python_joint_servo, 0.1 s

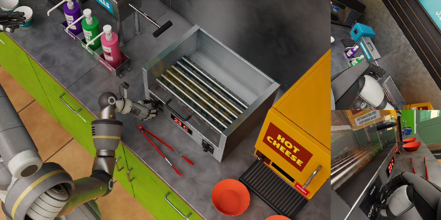R joints 38 -2 -39 89 -39 -97 138, 650 -60 946, 79 6 -60, 0 -99 -10, 26, tips 13 19 104, 18 59 106, 3 58 106, -10 52 102, -23 53 92. L joints 141 55 -46 126 -86 104 -11, 346 146 1528, 65 -75 -9, -66 -63 41, 81, tips 13 10 103, 18 -89 104, 3 -89 105, -11 -90 102, -24 -88 86. Torso joints 260. Camera 70 -737 2446, 35 36 -87, 70 -71 -1
right.servo_j([0.669, -0.031, -0.674, 1.556, -0.681, -1.692, 2.402])
right.gripper.move(0.026)
right.move_thumb(0.013, 0.019, 0.104)
right.move_index(0.018, 0.059, 0.106)
right.move_middle(0.003, 0.058, 0.106)
right.move_ring(-0.010, 0.052, 0.102)
right.move_little(-0.023, 0.053, 0.092)
left.servo_j([2.467, 0.953, -0.810, 2.205, -1.506, 1.806, -0.188])
left.gripper.move(0.081)
left.move_thumb(0.013, 0.010, 0.103)
left.move_index(0.018, -0.089, 0.104)
left.move_middle(0.003, -0.089, 0.105)
left.move_ring(-0.011, -0.090, 0.102)
left.move_little(-0.024, -0.088, 0.086)
torso.move(0.260)

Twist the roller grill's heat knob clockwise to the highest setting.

right.servo_j([0.657, -0.001, -0.640, 1.617, -0.546, -1.669, 2.478])
right.gripper.move(0.011)
right.move_thumb(0.014, 0.027, 0.102)
right.move_index(0.017, 0.053, 0.104)
right.move_middle(0.003, 0.055, 0.105)
left.servo_j([2.463, 0.955, -0.811, 2.207, -1.507, 1.804, -0.188])
